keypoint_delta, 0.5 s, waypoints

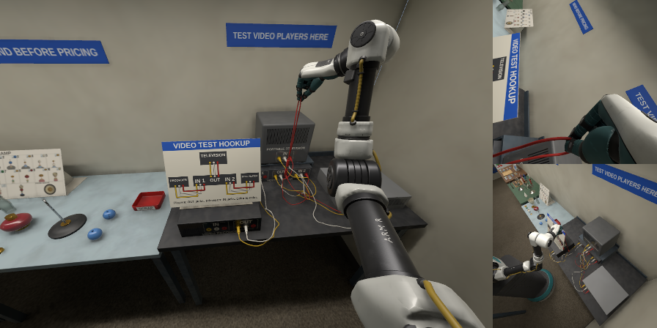R 190 123 602, -10 85 51, -86 -33 39, 0, tips 15 44 125, 17 50 125, 7 45 63, -10 43 56, -22 42 51. Base. Head -21 32. Camera 688, 0 56 83, 100 -1 0

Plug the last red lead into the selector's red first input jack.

R500500500t503520492i504482492m500500500r500500500l500500500
